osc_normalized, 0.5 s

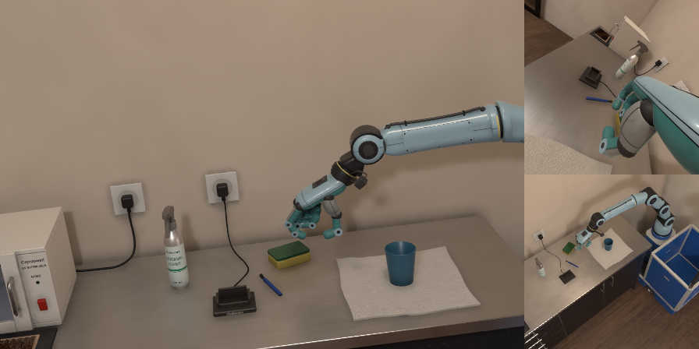R 342 844 111, 0 7 -100, 11 99 7, 24, tips 20 25 128, 20 83 129, 7 52 88, -12 48 78, -25 47 71. Camera -1279 1008 921, 93 -3 -36, -7 -99 -10

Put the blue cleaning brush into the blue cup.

[0.170, 0.483, -0.262, 0.042, -0.007, 0.050, 0.69, 0.004, 0.032, 0.000, 0.001, -0.032, 0.001, 0.000, 0.000, 0.007, 0.001, -0.001, 0.006, 0.000, 0.000, 0.000]
